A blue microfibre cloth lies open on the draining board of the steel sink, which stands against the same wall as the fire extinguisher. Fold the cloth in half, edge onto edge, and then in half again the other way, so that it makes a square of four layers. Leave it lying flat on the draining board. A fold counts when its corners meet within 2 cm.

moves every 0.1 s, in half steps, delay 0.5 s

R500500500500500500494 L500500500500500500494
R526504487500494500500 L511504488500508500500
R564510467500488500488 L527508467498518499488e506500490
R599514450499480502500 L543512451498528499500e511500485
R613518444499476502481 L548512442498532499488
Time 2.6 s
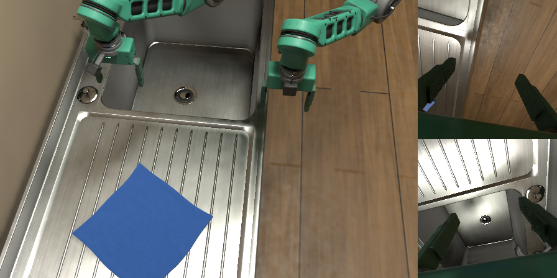C558 R436734441500600500401500511104e494707506 L546741425500600500599500489104e607708490

R618518440499474502500 L549514440498534499500
R619518438500474500488 L550514439498536499492
R623520436498474499500e528510486 L554516436498540499500e504508484
R627524436497472501492 L555518434497540498492
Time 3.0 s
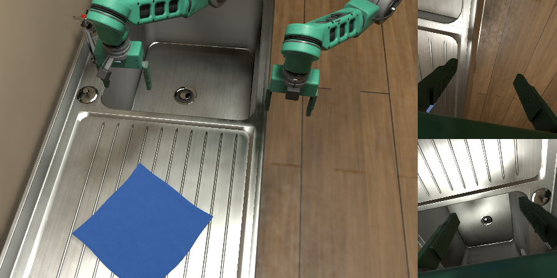C558 R446736435499600500400499503100e498709506 L550742420500600499598499478092e608708489

R628524434497470501500e528504479 L554520436497542498500
R628524434499468502492 L554520436497544498492
R625524437499468502500 L552520435496546500500
R625526437497466501492e529500464 L551520437497546501492
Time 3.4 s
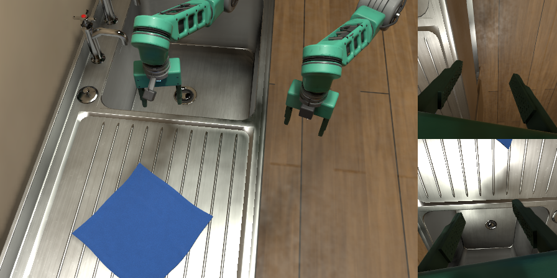C558 R471740423498600499401498485080e504713504 L560745407501600499589499454080e610710483

R621528439498466499500 L552522440498546499500
R615528441497466501492 L548522442497546498492
R607528443497468501500 L545524445497546498500
R604530446497468501492 L544524446497546498492
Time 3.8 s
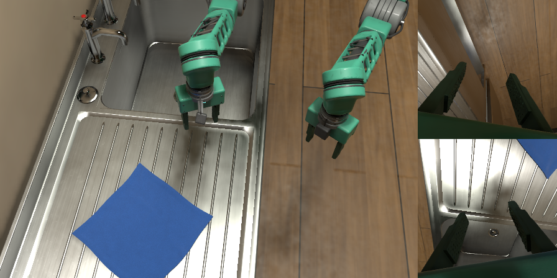C558 R496745409497600498407496464067e510714499 L571749394501600497571497429067e612713477

R597530449497468501500 L542522450497546498500
R591528452497468501496 L538522452497546498496
R584528455497468501500 L535524458496544500500
R579528457497468501500 L531524460496544500500
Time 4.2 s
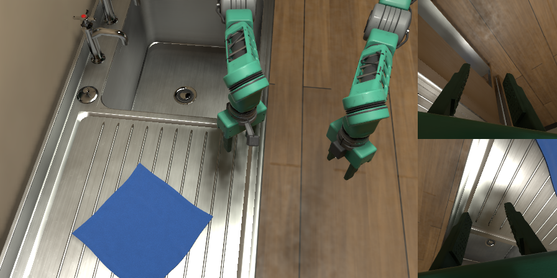C558 R520751397496600497418495443055e516714490 L581754382500600495544496410055e614714470

R570528461497470501500e529480468 L529522464498542499500
R563528464497472501500 L528520465498540499500
R556526469497474501500 L524520470498538499500
R550526473497474501500 L521522475497536498500
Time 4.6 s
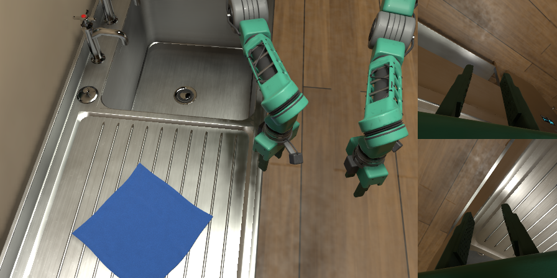C558 R539757387496600495433494426046e523713481 L589759372499600494514494401046e616715465

R543524476497476501500 L519520478497532498500
R538522477500478500500 L516518479498530499500
R528516483500484500500 L511512483498522499500
R512506491
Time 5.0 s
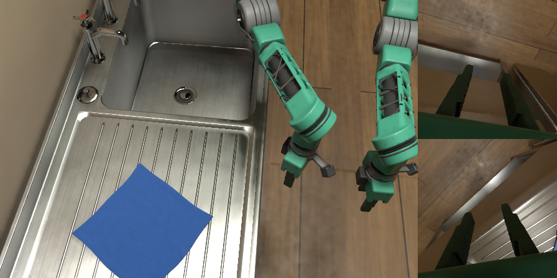C558 R553762380496600493449492414046e529709475 L595763365498600493485493401046e618714460

R503502499
hold
hold
B500499499
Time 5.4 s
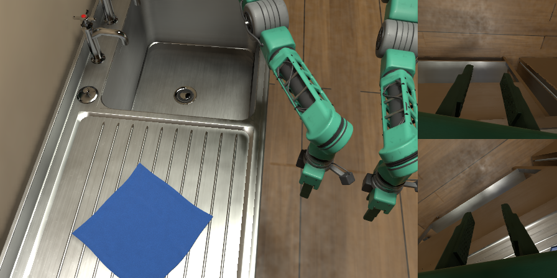C558 R561767376497600493463492407046e533706470 L598767361497600492465492407046e619714458

B500493496
B500481489
B500469481
B501458474
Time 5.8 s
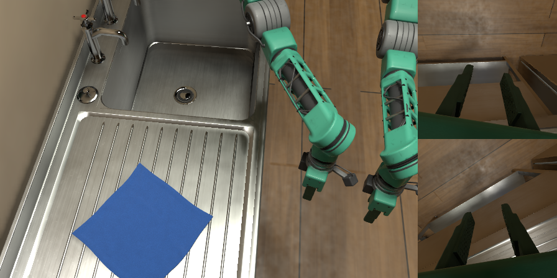C558 R561767375497600492464492407046e533706470 L598767361497600492464491407046e619714458

B502448469
B503441466
B505439464
L500502500500502500500 B506438462
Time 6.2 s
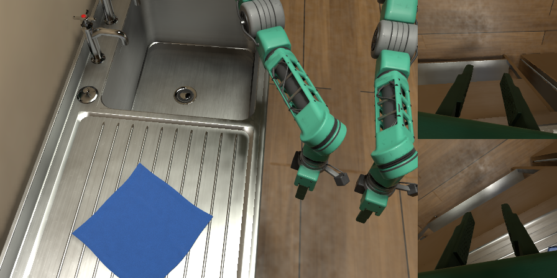C558 R550767377497600492461491408046e524706472 L586767361497600492461491408046e610714457

L503500499 B506439463
B506443466
B506450470
B505459475
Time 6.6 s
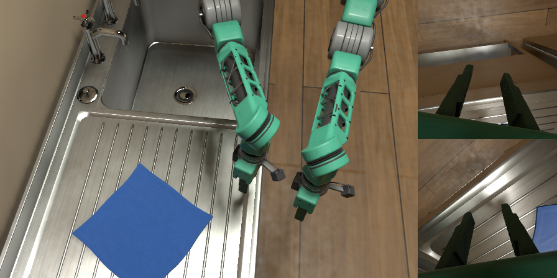C558 R510767382496600493451492413046e495706479 L544767362496600492452491413046e578714456

B504470482
B502481488
hold
hold
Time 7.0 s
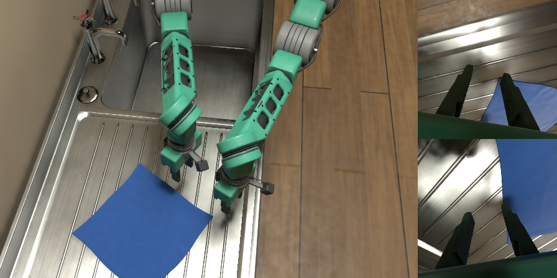C558 R469767390495600493443492419046e465706488 L501767367495600493442491419046e545714456

hold
hold
hold
hold
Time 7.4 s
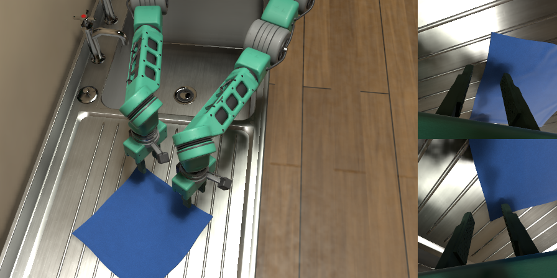C558 R454767394495600493439492421046e454706493 L485767370495600493439491421046e533714457

hold
R493528487 L493526487
R488554477500498500500 L486552476500498500500
R490560481 L488560480
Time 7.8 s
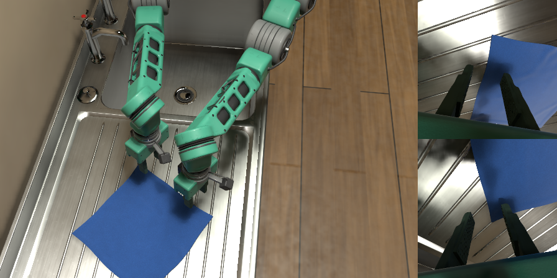C558 R456767394495600493439491421046e455706492 L487767369495600493439491421046e534714457

R496544491 L494544490
R500534500 L500534500
R499526502500500500489 L500524500499500502489
R497514496 L499514497
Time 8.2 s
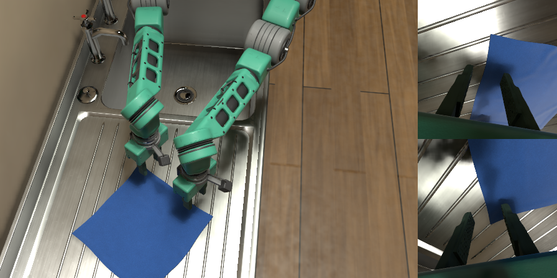C558 R455773392495600494440492421046e454706490 L486773367495600493440492421046e533713455

R497510496500500500477 L498510495500500500477
R496512495 L497512494
R491512491497500501466 L493510492500500500471
R491512488 L492508489
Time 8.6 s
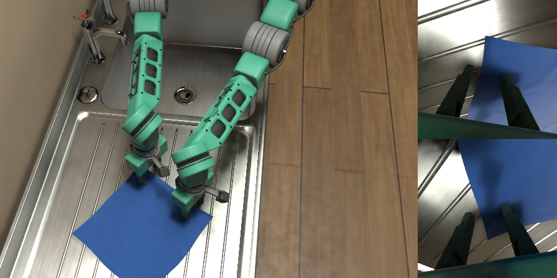C558 R454780391495600494440492420046e454706489 L485780366495600493440492420046e532713454

R490512490499502502465 L491506491499500502490
R491510491 L493506492500500500493
R493508492500500500500 L493506492500500500494
R494506494 L495506493500500500494
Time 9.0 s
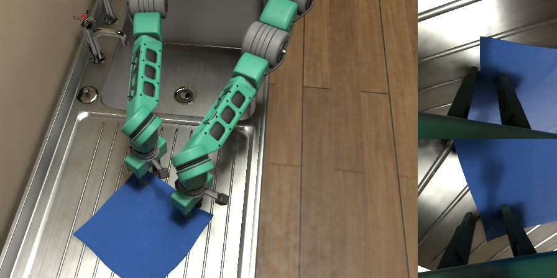C558 R453780389495600494440492420036e454705487 L484781365495600493440492420023e531712452

R495506497 L496506495500500500495
L498506499500500500495
R499506502
hold
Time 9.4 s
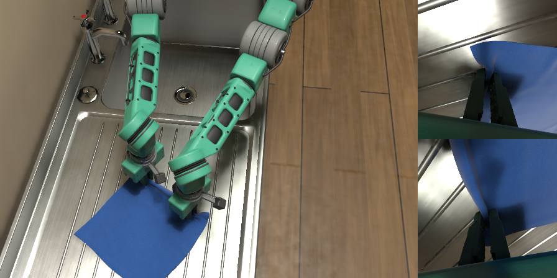C558 R452782387495600493440491421006e453703485 L482782363495600493440491420011e530709450

hold
hold
hold
hold
